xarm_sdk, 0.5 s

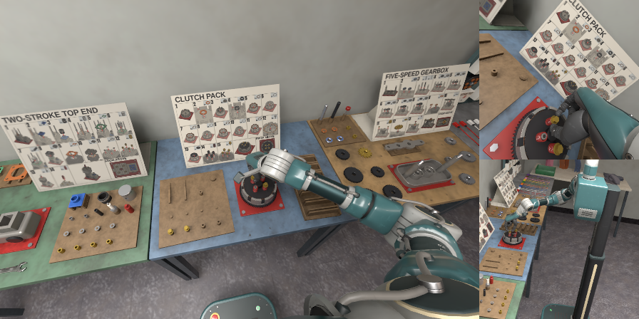R 503 -142 906, 0 -2 -100, 98 18 0, 9, tips 15 29 124, 15 62 125, 7 45 63, -11 43 56, -22 42 51. Base. Head -11 53. Camera 125 -19 1529, 59 -11 -80, -19 -98 0
arm.set_servo_cartesian([503.2, -141.6, 905.9, -179.9, 1.1, 100.2])
arm.set_gripper_position(82)
arm.move_thumb(15.1, 29.3, 123.9)
arm.move_index(15.4, 62.3, 124.8)
arm.move_middle(6.5, 44.8, 62.7)
arm.move_ring(-10.5, 43.1, 56.2)
arm.move_little(-21.8, 41.6, 51.2)
base.move(0.0, 0.0, 0.0)
head.move(-11.0, 53.0)

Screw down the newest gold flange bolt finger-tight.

arm.set_servo_cartesian([503.6, -142.3, 905.0, -179.7, 0.5, 150.1])
arm.set_gripper_position(78)
arm.move_thumb(15.2, 29.8, 123.9)
arm.move_index(15.4, 63.9, 124.8)
arm.move_middle(6.6, 43.7, 70.6)
arm.move_ring(-10.4, 40.8, 63.9)
arm.move_little(-21.0, 39.3, 56.4)
